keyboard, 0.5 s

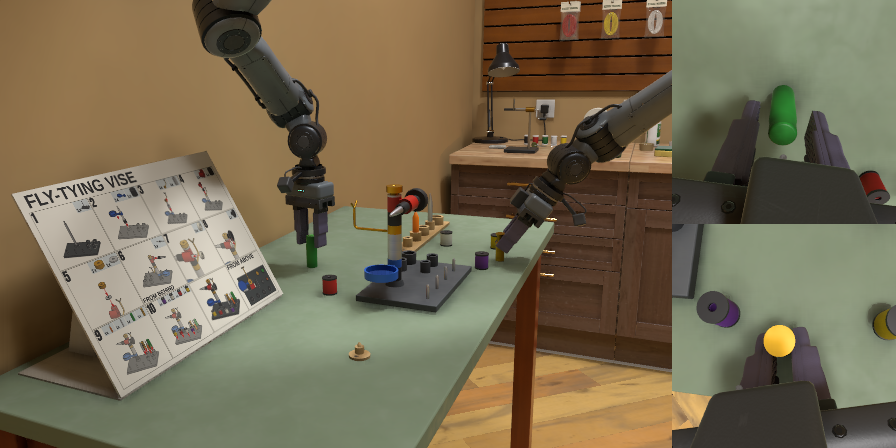R 345 386 1339, -57 82 11, 18 0 98, 17. L -61 364 1331, 0 100 0, 76 0 -65, 40. Base. Camera 424, -1 24 97, 100 3 0

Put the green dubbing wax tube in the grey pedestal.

R> x6 L> w2 x5
